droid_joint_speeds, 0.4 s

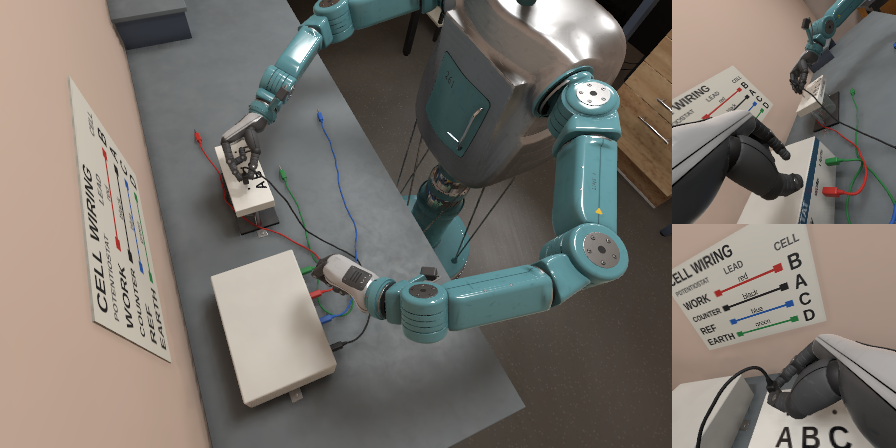R joints 77 20 -76 68 -126 23 -91, 685 23 1040, 15 86 -48, 99 -17 0, 1, tips 16 35 124, 18 58 126, 6 45 63. L joints 83 58 -75 68 129 -55 -62, 603 321 1041, 20 -28 -94, -54 77 -34, 13, tips 15 -27 125, 15 -66 125, 7 -44 74. Torso joints 326. Base. Camera 726 552 1711, -24 -44 -87, -92 38 6

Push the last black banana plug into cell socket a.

[0.03, 0.01, -0.04, -0.03, 0.16, 0.02, -0.07, 1.00, 0.000, 0.000, 0.000, 0.000, 0.000, 0.000, 0.000, 0.000, 0.000, 0.00, 0.00, 0.00, 0.00, 0.00, 0.00, 0.00, 0.87, 0.000, 0.000, 0.000, 0.000, 0.000, 0.000, 0.000, 0.000, 0.000, 0.000, 0.000, 0.000, 0.000]
